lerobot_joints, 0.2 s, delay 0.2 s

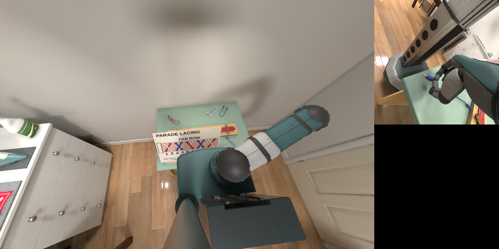R joints 68 76 91 51 170, 182 -320 17, 9 5 -99, -50 87 0, 0, tips 18 35 106, 20 49 107, 6 44 68. Torso joints 833. Base. Head -6 63. Camera 3 167 965, 45 -4 -89, -10 -100 0
{"j1.pos": 67.6, "j2.pos": 76.1, "j3.pos": 90.6, "j4.pos": 50.7, "j5.pos": 170.4, "grip.pos": 0, "thumb_x.pos": 17.9, "thumb_y.pos": 35.0, "thumb_z.pos": 106.1, "index_x.pos": 20.1, "index_y.pos": 48.6, "index_z.pos": 106.8, "middle_x.pos": 6.1, "middle_y.pos": 43.7, "middle_z.pos": 68.4, "t1.pos": 833.4, "forward.pos": 0.0, "left.pos": 0.0, "turn_left.pos": 0.0, "pan.pos": -5.6, "tilt.pos": 63.1}

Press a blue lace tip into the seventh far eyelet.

{"j1.pos": 67.7, "j2.pos": 74.1, "j3.pos": 92.2, "j4.pos": 51.3, "j5.pos": 170.4, "grip.pos": 0, "thumb_x.pos": 17.9, "thumb_y.pos": 38.0, "thumb_z.pos": 105.0, "index_x.pos": 20.3, "index_y.pos": 44.5, "index_z.pos": 104.7, "middle_x.pos": 6.2, "middle_y.pos": 44.8, "middle_z.pos": 64.5, "t1.pos": 833.4, "forward.pos": 0.0, "left.pos": 0.0, "turn_left.pos": 0.0, "pan.pos": -5.7, "tilt.pos": 63.1}
